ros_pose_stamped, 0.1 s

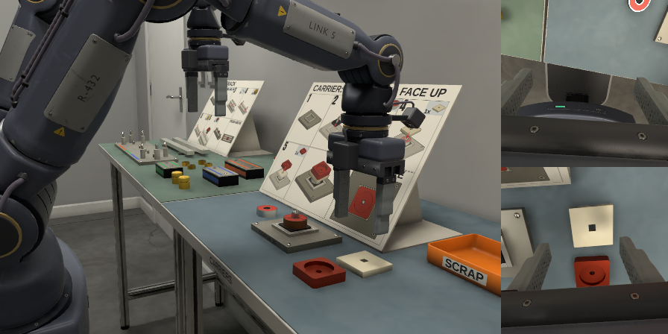R 507 -376 75, 0 0 -100, -8 -100 0, 74. L 446 -6 214, 0 0 -100, 0 -100 0, 110. Camera 36 -797 275, 54 82 -20, 84 -55 1
right_pose: {position: {x: 0.5067, y: -0.3758, z: 0.0749}, orientation: {x: 0.999, y: -0.042, z: 0.001, w: 0.001}}
right_gripper: {position: 0.0740}
left_pose: {position: {x: 0.4458, y: -0.0055, z: 0.2142}, orientation: {x: -1.000, y: 0.000, z: 0.001, w: 0.001}}
left_gripper: {position: 0.1100}

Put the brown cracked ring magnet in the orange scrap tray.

right_pose: {position: {x: 0.5045, y: -0.3394, z: 0.0868}, orientation: {x: 0.999, y: -0.042, z: 0.000, w: 0.001}}
left_pose: {position: {x: 0.4458, y: -0.0053, z: 0.2142}, orientation: {x: -1.000, y: 0.000, z: 0.000, w: 0.000}}
